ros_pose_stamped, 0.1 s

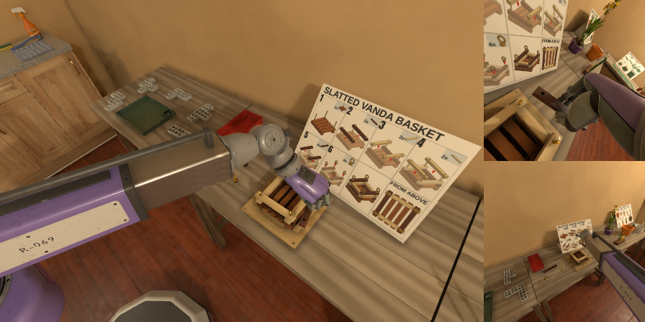R 627 -421 912, 1 -1 -100, 7 -100 1, 15, tips 15 32 122, 24 62 123, 6 62 123, -9 30 73, -18 31 65. Base. Camera 262 -527 1485, 51 45 -73, 54 -83 -14
pose: {position: {x: 0.6274, y: -0.4205, z: 0.9125}, orientation: {x: 0.999, y: 0.033, z: 0.005, w: 0.006}}
gripper: {position: 0.0153}
thumb: {thumb_x: 0.0149, thumb_y: 0.0318, thumb_z: 0.1216}
index: {index_x: 0.0238, index_y: 0.0622, index_z: 0.1228}
middle: {middle_x: 0.0059, middle_y: 0.0620, middle_z: 0.1229}
ring: {ring_x: -0.0088, ring_y: 0.0299, ring_z: 0.0726}
little: {little_x: -0.0176, little_y: 0.0309, little_z: 0.0648}
base: {forward: 0.0000, left: 0.0000, turn_left: 0.000}

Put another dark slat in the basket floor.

pose: {position: {x: 0.6432, y: -0.3956, z: 0.9128}, orientation: {x: 0.998, y: -0.057, z: 0.001, w: 0.005}}
gripper: {position: 0.0003}
thumb: {thumb_x: 0.0159, thumb_y: 0.0348, thumb_z: 0.1216}
index: {index_x: 0.0237, index_y: 0.0612, index_z: 0.1228}
middle: {middle_x: 0.0059, middle_y: 0.0611, middle_z: 0.1229}
ring: {ring_x: -0.0083, ring_y: 0.0298, ring_z: 0.0713}
little: {little_x: -0.0165, little_y: 0.0312, little_z: 0.0658}
